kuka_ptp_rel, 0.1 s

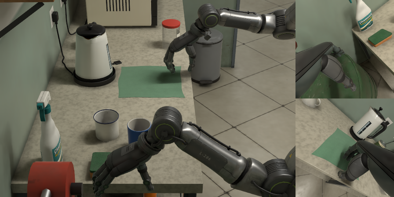R joints 3 45 108 39 -72 13, 543 -497 962, -6 0 -100, 100 1 -6, 50, tips 18 22 148, 25 90 149, 5 90 149, -15 91 145, -32 94 130. L joints 30 12 94 8 -87 9, 729 265 1012, 0 0 -100, -100 0 0, 114, tips 18 13 147, 25 -124 148, 5 -124 149, -15 -125 145, -33 -123 122. Torso joints 905. Camera 633 1279 1932, 2 -85 -53, -100 -2 -2

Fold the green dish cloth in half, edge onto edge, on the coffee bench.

R: GRIP(41.5)
R: SET_thumb({thumb_x -1.0, thumb_y -11.8, thumb_z 3.0})
R: SET_index({index_x 0.0, index_y 5.9, index_z 2.0})
R: SET_middle({middle_x 0.0, middle_y 1.3, middle_z 1.0})
R: SET_little({little_x -0.1, little_y 2.1, little_z -1.0})
